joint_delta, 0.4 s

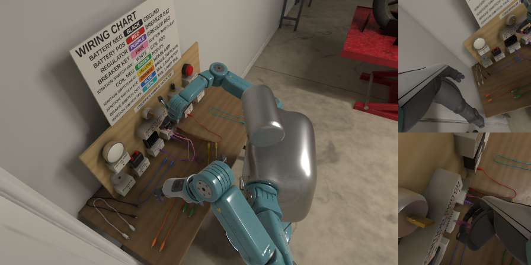R joints 117 26 -94 96 -96 86 15, 594 -86 1027, 61 47 -64, -22 -67 -70, 1, tips 18 35 106, 19 58 108, 6 45 65. L joints 33 123 32 108 125 -92 32, 329 341 1283, 0 0 -100, -100 0 0, 96, tips 15 12 123, 21 -106 124, 4 -106 125. Torso joints 234. Base. Camera 171 576 1927, 20 -59 -78, -97 -25 -6

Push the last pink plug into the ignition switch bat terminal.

R500496498493491499515499t500505498i500495498m500500500 B500500500
